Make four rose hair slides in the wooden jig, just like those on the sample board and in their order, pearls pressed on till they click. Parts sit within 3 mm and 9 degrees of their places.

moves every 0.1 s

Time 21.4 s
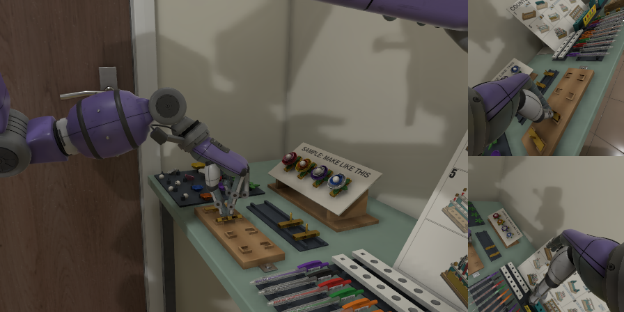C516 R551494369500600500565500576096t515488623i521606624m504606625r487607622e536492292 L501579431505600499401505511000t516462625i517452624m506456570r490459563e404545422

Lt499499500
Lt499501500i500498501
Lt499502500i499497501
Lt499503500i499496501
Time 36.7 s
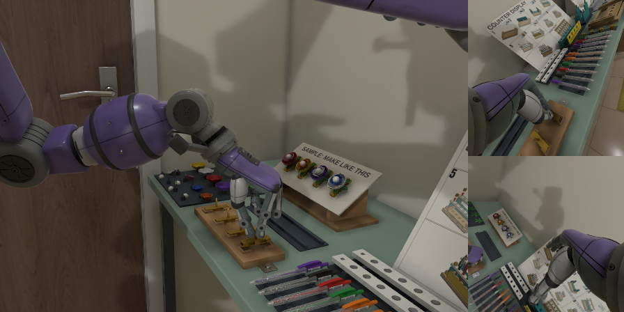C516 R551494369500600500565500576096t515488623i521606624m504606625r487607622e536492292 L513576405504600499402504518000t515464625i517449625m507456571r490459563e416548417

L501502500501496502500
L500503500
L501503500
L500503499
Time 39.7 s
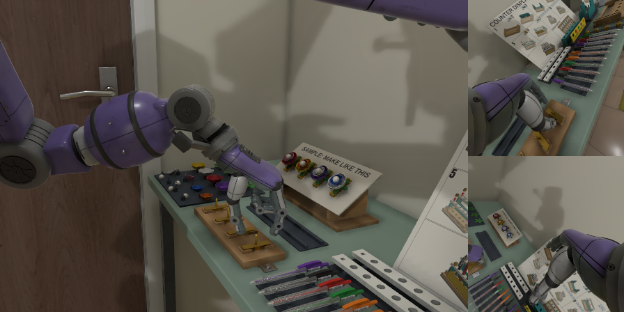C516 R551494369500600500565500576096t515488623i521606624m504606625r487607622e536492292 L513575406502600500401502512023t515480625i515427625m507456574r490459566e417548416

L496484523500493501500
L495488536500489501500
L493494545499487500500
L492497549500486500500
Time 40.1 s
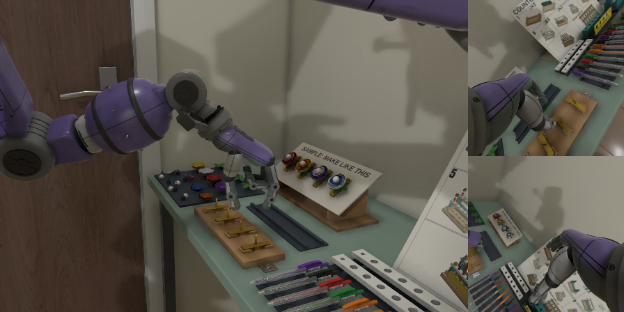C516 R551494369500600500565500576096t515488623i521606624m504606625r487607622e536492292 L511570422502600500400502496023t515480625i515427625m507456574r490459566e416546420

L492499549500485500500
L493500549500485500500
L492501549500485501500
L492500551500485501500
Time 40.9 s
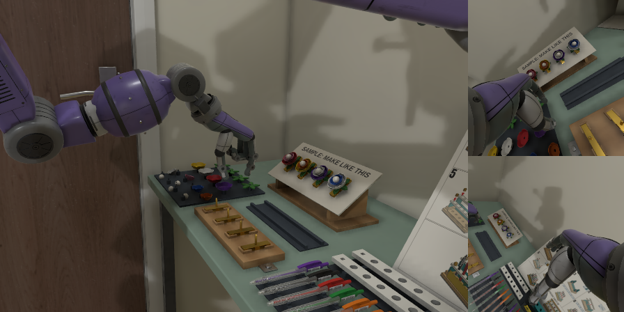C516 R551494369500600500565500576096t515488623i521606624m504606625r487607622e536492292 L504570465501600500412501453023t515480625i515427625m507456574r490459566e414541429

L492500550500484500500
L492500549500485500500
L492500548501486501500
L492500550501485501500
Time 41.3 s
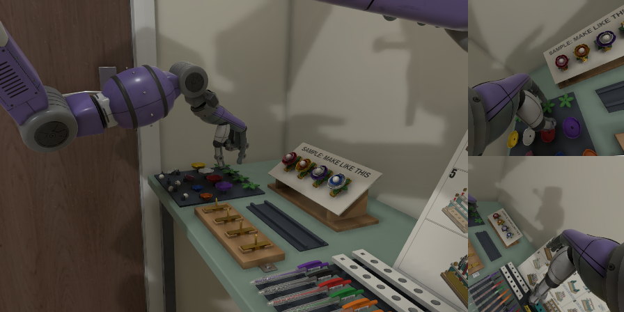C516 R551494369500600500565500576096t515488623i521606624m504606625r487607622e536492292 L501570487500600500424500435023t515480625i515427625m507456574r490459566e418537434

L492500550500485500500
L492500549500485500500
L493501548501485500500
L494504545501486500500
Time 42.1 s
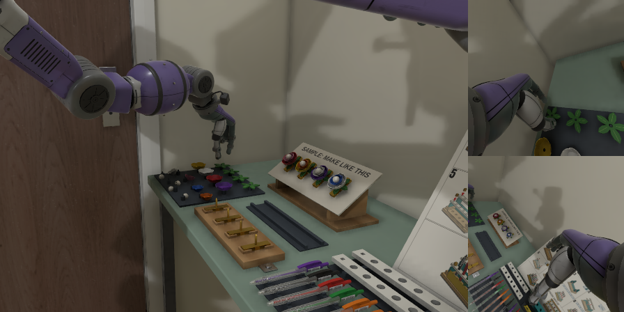C516 R551494369500600500565500576096t515488623i521606624m504606625r487607622e536492292 L496575519500600499451500413023t515480625i515427625m507456574r490459566e433524443

L500509502
hold
hold
hold
L500503500
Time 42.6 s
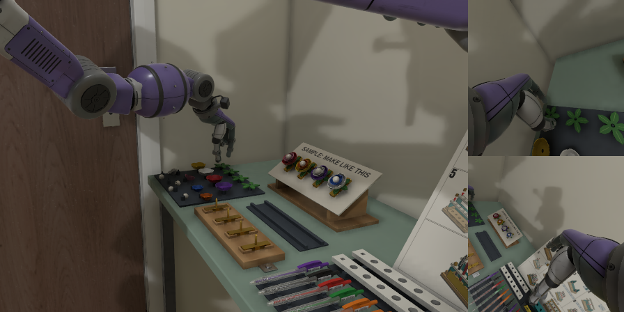C516 R551494369500600500565500576096t515488623i521606624m504606625r487607622e536492292 L496576519500600500451500413023t515480625i515427625m507456574r490459566e433524443

L501507500
L501509500
L501510499
L500509499
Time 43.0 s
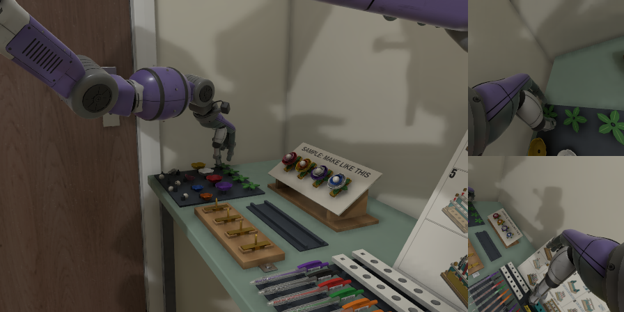C516 R551494369500600500565500576096t515488623i521606624m504606625r487607622e536492292 L496580519500600500451500413023t515480625i515427625m507456574r490459566e434523443

L500507500
L500505500
L500504500
hold
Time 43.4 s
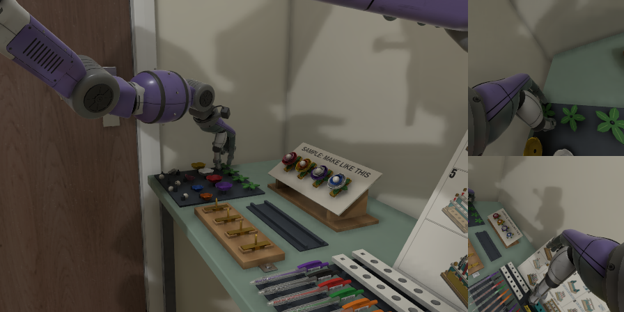C516 R551494369500600500565500576096t515488623i521606624m504606625r487607622e536492292 L496582519500600500451500413023t515480625i515427625m507456574r490459566e435523442

hold
hold
Lt500495500i500504500
hold
Lt500495500i500504500
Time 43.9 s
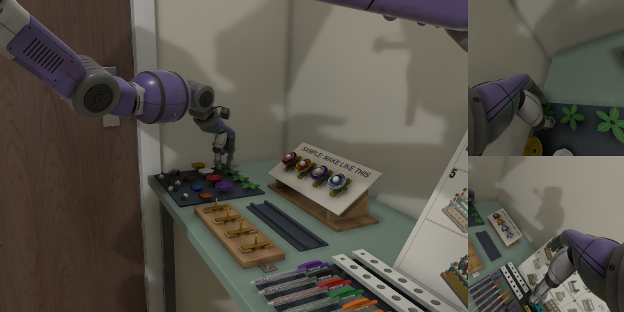C516 R551494369500600500565500576096t515488623i521606624m504606625r487607622e536492292 L496582519500600500451500413017t515476625i515430625m507456574r490459566e435523442

Lt500495500i500504500
Lt500495500i500504500
Lt500495500i500504500
Lt500495500i500505500
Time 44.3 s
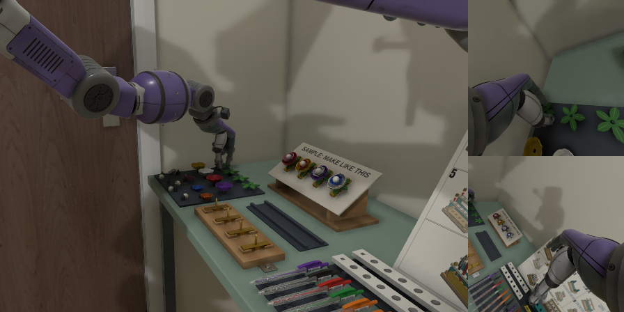C516 R551494369500600500565500576096t515488623i521606624m504606625r487607622e536492292 L496582519500600500451500413012t515472625i515434626m507456574r490459566e435523442

Lt500497499i500503499
Lm500500498r500500498
hold
L500498500i500501500m500500497r500500498
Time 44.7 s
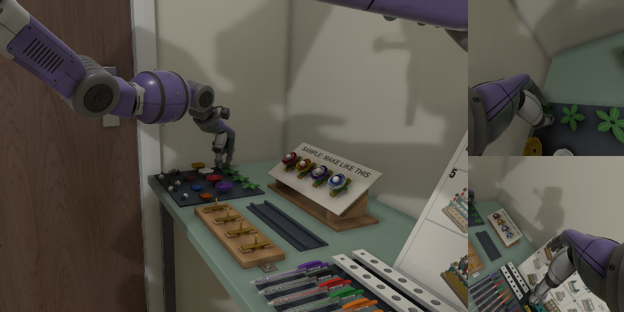C516 R551494369500600500565500576096t515488623i521606624m504606625r487607622e536492292 L496582519500600500451500413011t515472624i515434625m507456572r490459564e435523442

L500495500
L500489498
L500482495i501503499r500500499
L500479488
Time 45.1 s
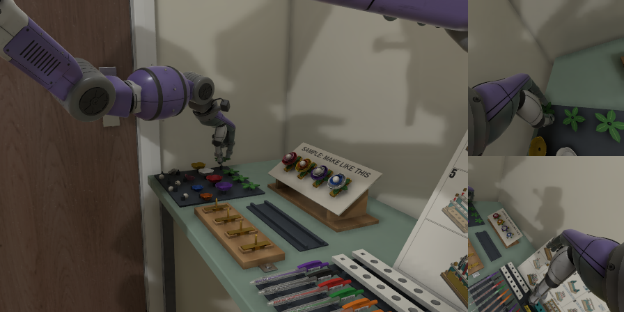C516 R551494369500600500565500576096t515488623i521606624m504606625r487607622e536492292 L496576517501600500451501413011t515471624i515434625m507456571r490459563e433525442

L500480477
L500484465
L500488456
L500494452
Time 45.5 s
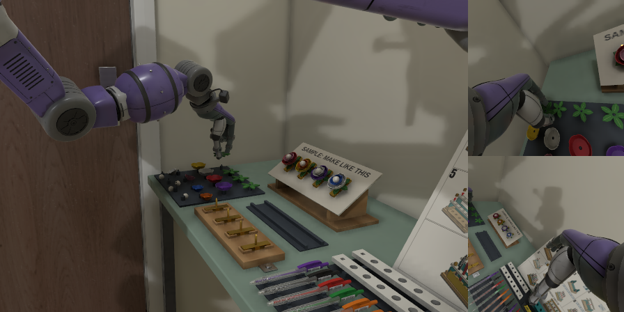C516 R551494369500600500565500576096t515488623i521606624m504606625r487607622e536492292 L496570502501600501451501413011t515471624i516434625m507456571r490459563e425533437

L501498449
L501501451
L501501450
L501501449
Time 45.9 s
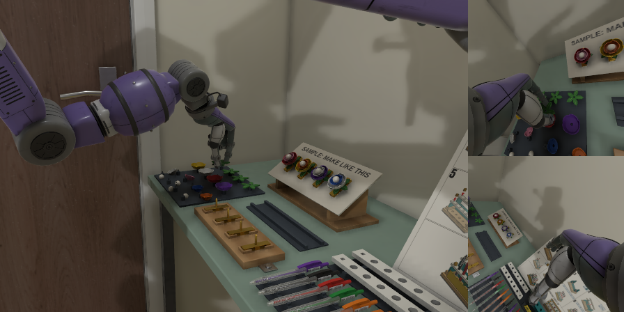C516 R551494369500600500565500576096t515488623i521606624m504606625r487607622e536492292 L496570481501600501451501413011t515471624i516434625m507456571r490459563e419541428

L501501449
L501501449
L501501450
L501502453
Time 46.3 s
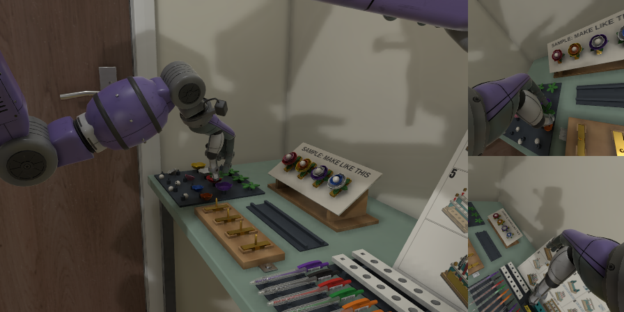C516 R551494369500600500565500576096t515488623i521606624m504606625r487607622e536492292 L496570462501600501451501413011t515471624i516434625m507456571r490459563e416547417

L500503458
L500506464
L500508473
L501508483
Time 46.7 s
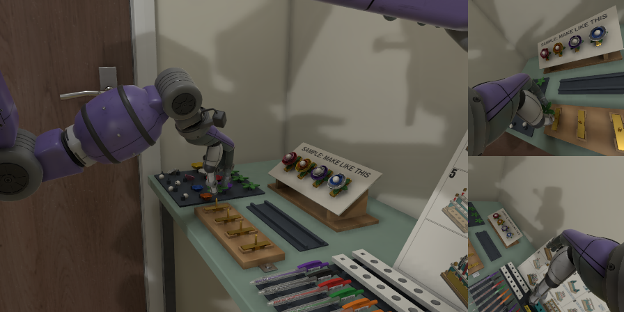C516 R551494369500600500565500576096t515488623i521606624m504606625r487607622e536492292 L496573445500600500451501413011t515471624i516434625m507456571r490459563e414551409

L501508492
L500506498
L500503500
L500501500
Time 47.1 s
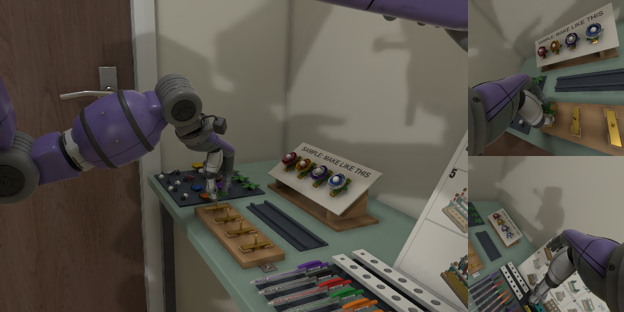C516 R551494369500600500565500576096t515488623i521606624m504606625r487607622e536492292 L496575444500600500451500413011t515471624i516434625m507456571r490459563e414551407

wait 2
L500501500500499501500
L500502499501499501500
L500504499501499501500
L500505499501499501500
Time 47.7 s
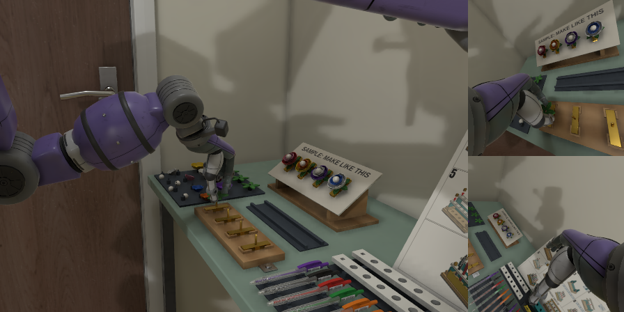C516 R551494369500600500565500576096t515488623i521606624m504606625r487607622e536492292 L496576444499600501452501412011t515471624i516434625m507456571r490459563e414551407

L500506500
L499506500
L499505500t501497500i499502500
L500505500
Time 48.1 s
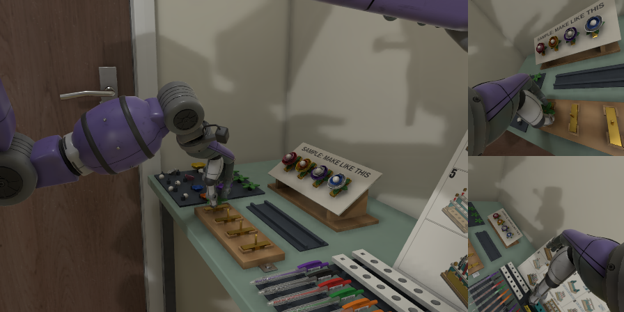C516 R551494369500600500565500576096t515488623i521606624m504606625r487607622e536492292 L496578444499600502452501412011t515471624i515434625m507456571r490459563e414551406

hold
L500502500
Lt500497499i500504499
L500501500
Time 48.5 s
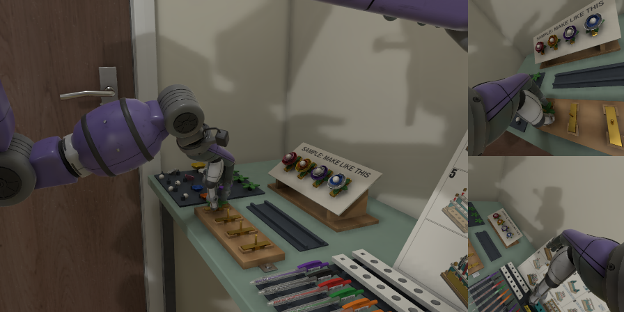C516 R551494369500600500565500576096t515488623i521606624m504606625r487607622e536492292 L496579444499600502452501412011t516471625i515434625m507456570r490459563e413552406

hold
hold
Li500503500
Lt500499500i500501500
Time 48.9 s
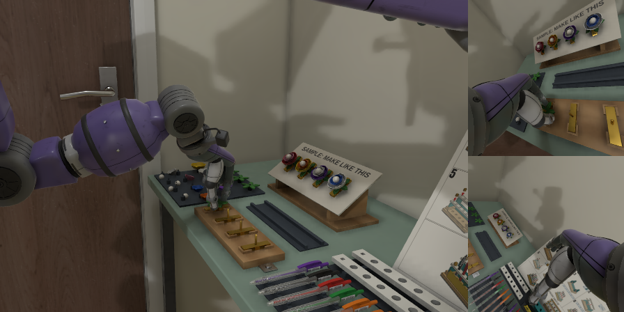C516 R551494369500600500565500576096t515488623i521606624m504606625r487607622e536492292 L496579444499600502452501412011t516471624i515434626m507456570r490459563e413552406

Lt500501500i500499500
Lt500502500
Lt500502500i500498500
Lt500503500i500497500
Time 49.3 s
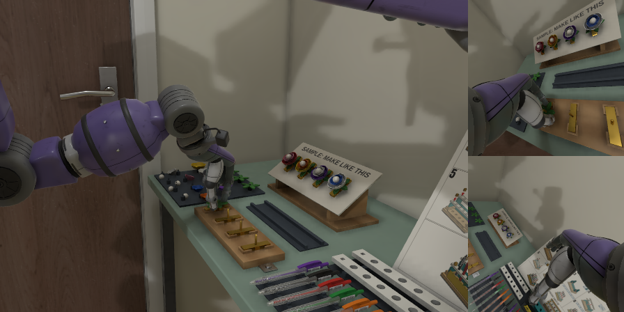C516 R551494369500600500565500576096t515488623i521606624m504606625r487607622e536492292 L496579444499600502452501412014t516473625i515432626m507456570r490459563e413552406

Lt500506500i500494500m500500501r500500501
Lt500506500m500500502r500500502
Lr500500502
Lm500500502r500500502
L500499500
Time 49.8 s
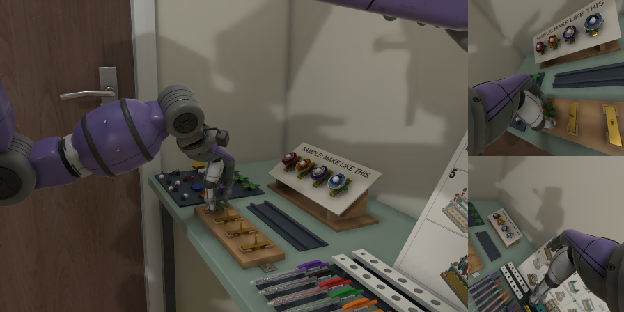C516 R551494369500600500565500576096t515488623i521606624m504606625r487607622e536492292 L496579444499600502452501412022t515479625i515427626m507456573r490460565e413552406

L500494500m500500502
L500488502r500500501
L501483509500503500500
L501482519500506500500e501493520
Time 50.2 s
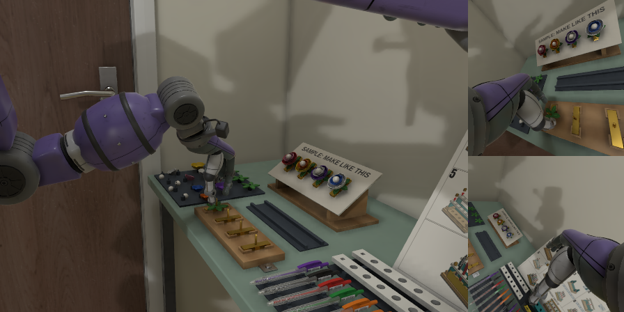C516 R551494369500600500565500576096t515488623i521606624m504606625r487607622e536492292 L496575445499600502451501413023t515479625i515427626m507456574r490460566e414551408

L502486532500509500500e499490529
L502492542499512500500
L503495550499514500500
L503497552500515499500
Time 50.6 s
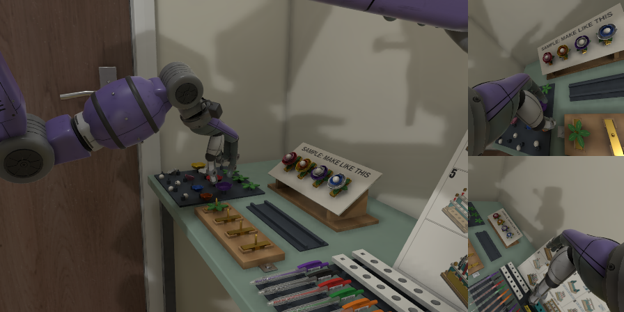C516 R551494369500600500565500576096t515488623i521606624m504606625r487607622e536492292 L497570462498600501437500422023t516479625i515427626m507456574r490460566e414546421

L503499554500515499500
L503500553499515499500
L503500554500515499500
R500500500500499500500 L503501552500515499500
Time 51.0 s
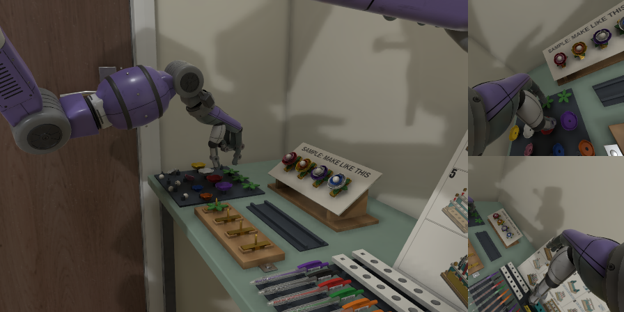C516 R551494369500600500565500576096t515488623i521606624m504606625r487607622e536492292 L499570485499600500421500438023t516479625i515427626m507456574r490460566e416537435

L502503550500514499500
R500500500500500500500 L502505545500513499500
L502508537500511500500
L502511527501508500500
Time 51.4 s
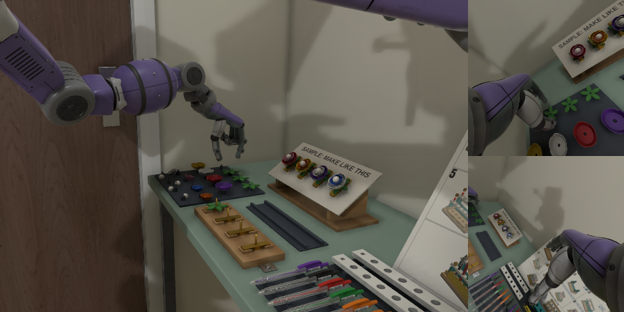C516 R551494369500600500565500576096t515488623i521606624m504606625r487607622e536492292 L500572504500600499411499455023t516479625i515427626m507456574r490460566e424525445

L501513515
L500511505500502500500
R500500500 L500507501500501500500
L501502500
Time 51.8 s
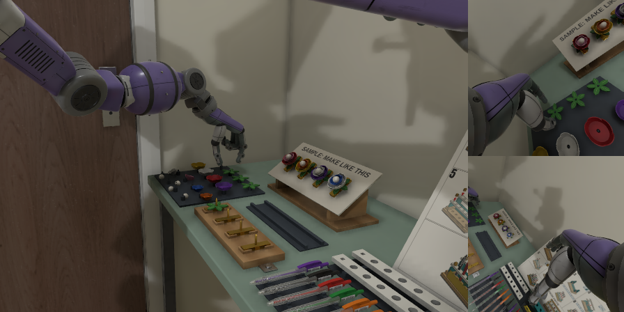C516 R551494369500600500565500576096t515488623i521606624m504606625r487607622e536492292 L500576508500600500409500459023t516479625i515427626m507456574r490460566e428522446

hold
hold
L500504500
L500507500
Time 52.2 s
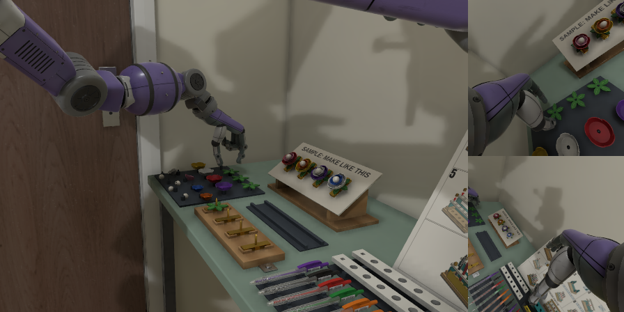C516 R551494369500600500565500576096t515488623i521606624m504606625r487607622e536492292 L500577508500600500409500458023t516479625i515427626m507456574r490460566e429523446

L501509500
L500509500
L500509500
L500508500
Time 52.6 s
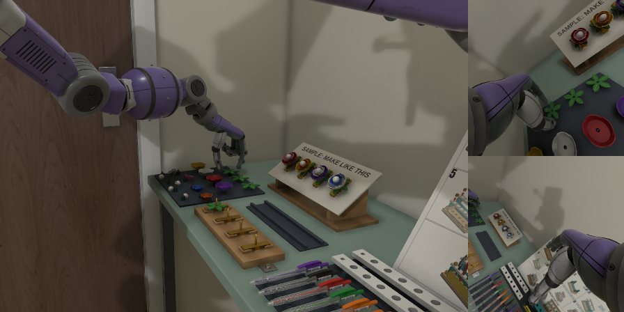C516 R551494369500600500565500576096t515488623i521606624m504606625r487607622e536492292 L500581508500600500409500459023t516479625i515427626m507456574r490460566e430523445

L500505500
L500503500
L500502500
hold
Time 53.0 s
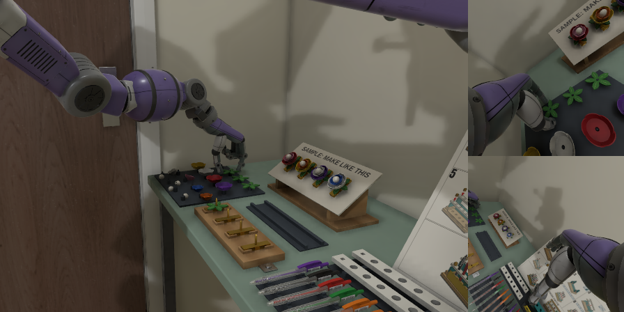C516 R551494369500600500565500576096t515488623i521606624m504606625r487607622e536492292 L500582508500600500409500458023t516479625i515427626m507456574r490460566e431523445

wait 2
Lt499495500i500506500
hold
Lt500495500i500506500
Lt500495500i500506500
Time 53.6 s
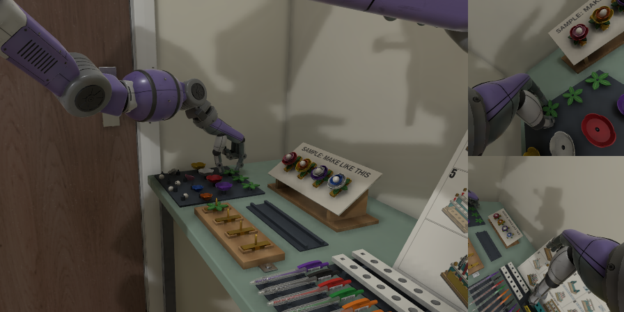C516 R551494369500600500565500576096t515488623i521606624m504606625r487607622e536492292 L501582508500600500409500458015t515474625i515432626m507456574r490460566e431523445

Lt500495500i500506500
Lt500495500i500506500
Lt500497499i500504499
Lm500500498r500500498
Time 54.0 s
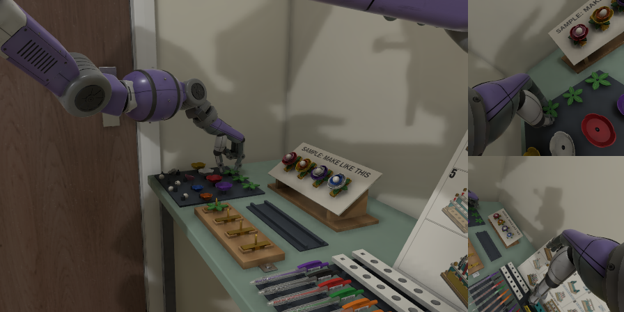C516 R551494369500600500565500576096t515488623i521606624m504606625r487607622e536492292 L501582508500600500409500458011t515472625i515436626m507456574r490460566e431523445

L500498500m500500497r500500497
L500495500
L500489498m500500498
L500483495
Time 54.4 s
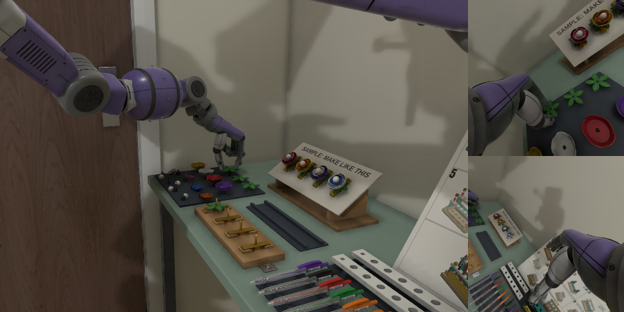C516 R551494369500600500565500576096t515488623i521606624m504606625r487607622e536492292 L501580508500600500409500458012t515473624i515436626m507456571r490460563e429523445

L500480488
L500479477
L500483465
L500489456
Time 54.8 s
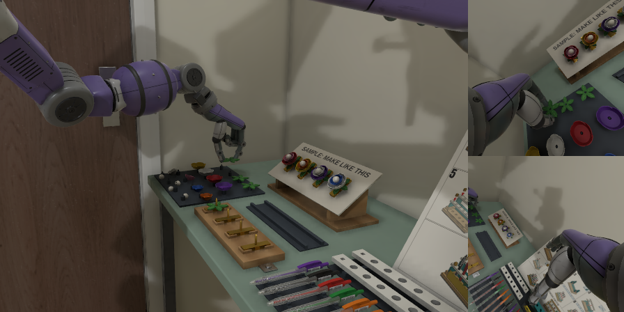C516 R551494369500600500565500576096t515488623i521606624m504606625r487607622e536492292 L501571498500600500409500458012t515473624i515436626m507456571r490460563e421528443

L500495453
L500498450
L500500450
L501501450
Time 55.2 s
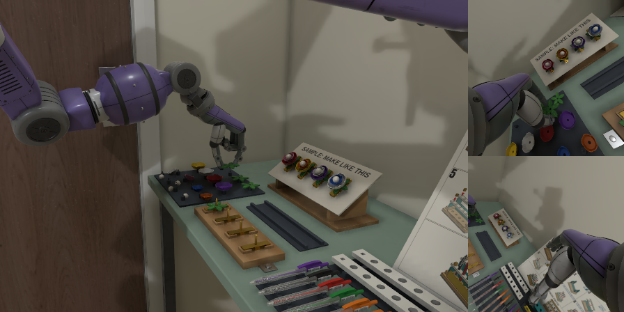C516 R551494369500600500565500576096t515488623i521606624m504606625r487607622e536492292 L500570478500600501409500458012t515473624i515436626m507456571r490460563e413536436

L501501450
L501500451
L501501451
L500501451
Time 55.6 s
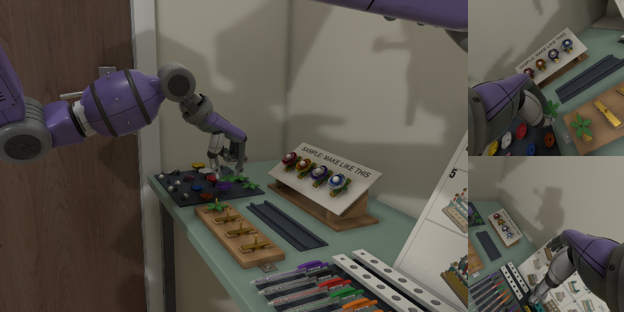C516 R551494369500600500565500576096t515488623i521606624m504606625r487607622e536492292 L500570456500600500409500458012t515473624i515436626m507456571r490460563e409542428

L500502452
L501503458
L501505465
L500507472
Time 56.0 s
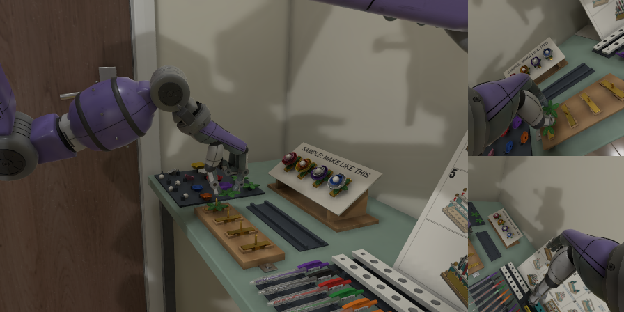C516 R551494369500600500565500576096t515488623i521606624m504606625r487607622e536492292 L500571438500600500409500458012t515473624i515436626m507456571r490460563e408546420

L500508483
L500509492
L500506498
L500503500
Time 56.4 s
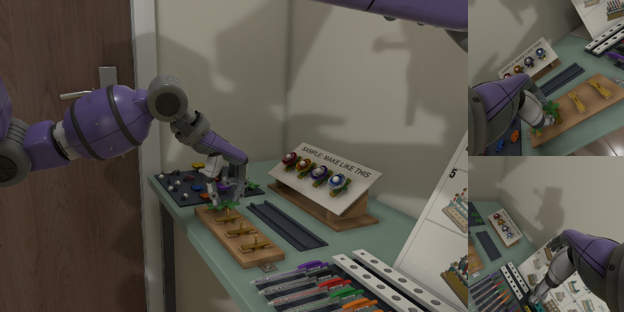C516 R551494369500600500565500576096t515488623i521606624m504606625r487607622e536492292 L500574433500600500409500458012t515473624i515436626m507456571r490460563e407548417

hold
hold
L500501501
L500502501
L500504501
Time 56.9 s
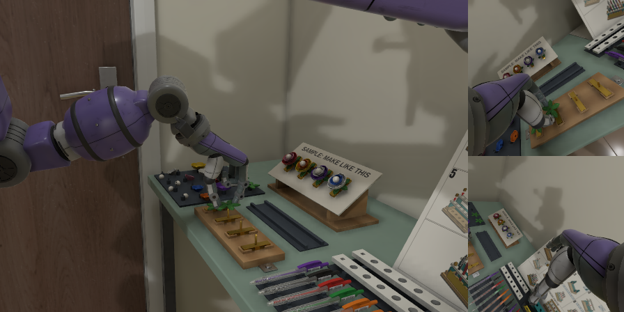C516 R551494369500600500565500576096t515488623i521606624m504606625r487607622e536492292 L500575433500600500409500458012t515473624i515436626m507456571r490460563e407548417

L500505500
L500506500
L500506500
L500506500
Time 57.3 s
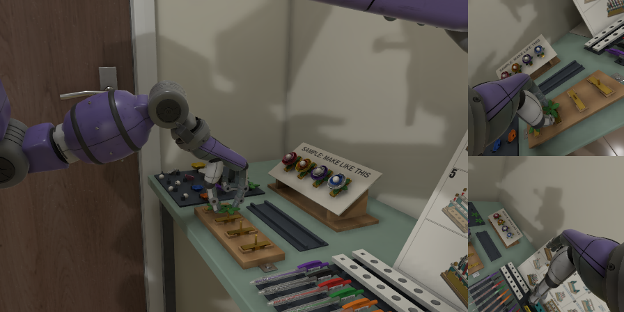C516 R551494369500600500565500576096t515488623i521606624m504606625r487607622e536492292 L500577433500600500409500458012t515473624i515436626m507456571r490460563e406548416

L501505500
L501503500
L500502500
hold
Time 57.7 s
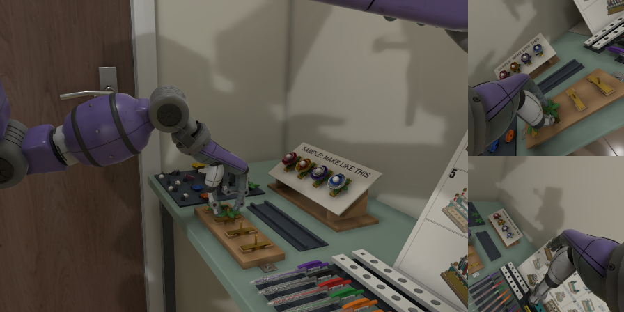C516 R551494369500600500565500576096t515488623i521606624m504606625r487607622e536492292 L501579433500600500409500458012t515473624i515436626m507456571r490460563e406548416

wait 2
Lt500498500i500501500
Lt499500500i500501500
Lt500501500i500499500
Lt500502500i500498500
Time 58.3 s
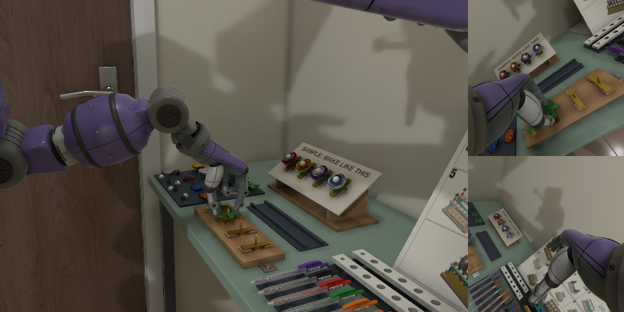C516 R551494369500600500565500576096t515488623i521606624m504606625r487607622e536492292 L500579433500600500409500458013t514474625i515435626m507456571r490460563e406548416

Lt501502500i500497500
Lt501503500i500497500
Lt500506500i500492500m500500501r500500501
Lt500504500m500500502r500500502
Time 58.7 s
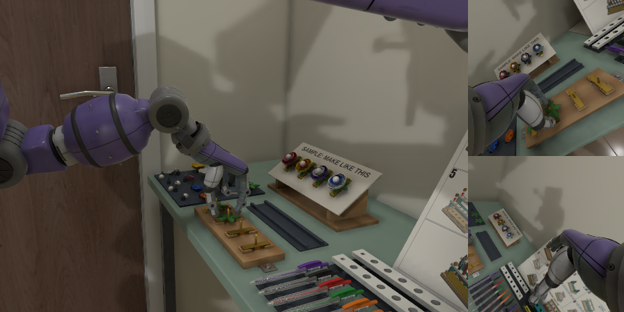C516 R551494369500600500565500576096t515488623i521606624m504606625r487607622e536492292 L500579433500600500409500458021t515479625i515429626m507456571r490460564e406548416

hold
Lm499500502
Lr500500501
hold
L500497500
L500491500
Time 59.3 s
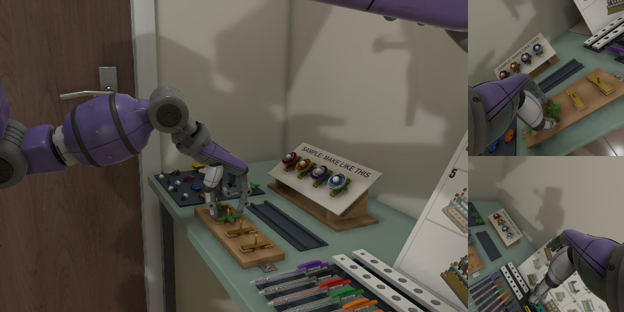C516 R551494369500600500565500576096t515488623i521606624m504606625r487607622e536492292 L500579433500600500409500458024t515480625i515426626m506456574r490460566e406548416

L500485504
L501482512
L502484524
L504489536
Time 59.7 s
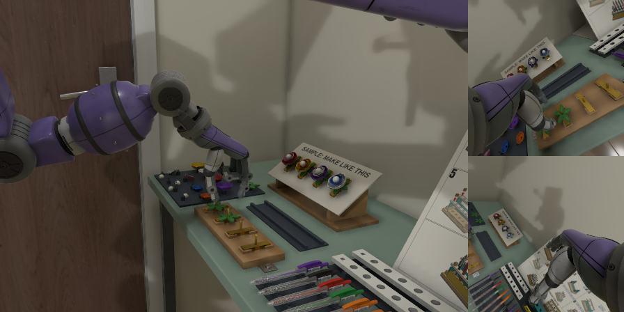C516 R551494369500600500565500576096t515488623i521606624m504606625r487607622e536492292 L501572439500600500409500458024t515480625i515426626m506456574r490460566e408546420

L504494544
L504496549
L504498550
L504500551
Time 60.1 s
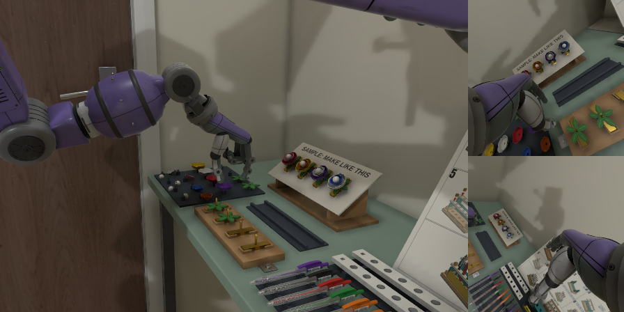C516 R551494369500600500565500576096t515488623i521606624m504606625r487607622e536492292 L503570459499600500409499459024t515480625i515426626m506456574r490460566e412541430

L504500551
L505500551
L504501550
L504504546
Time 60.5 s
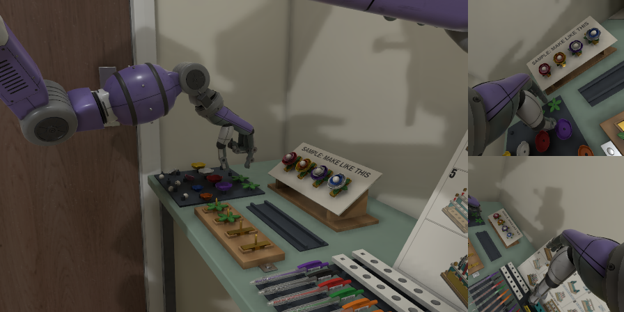C516 R551494369500600500565500576096t515488623i521606624m504606625r487607622e536492292 L505570481499600499409499459024t515480625i515426626m506456574r490460566e418534438

L503507538
L503510530
L502511520
L501511509
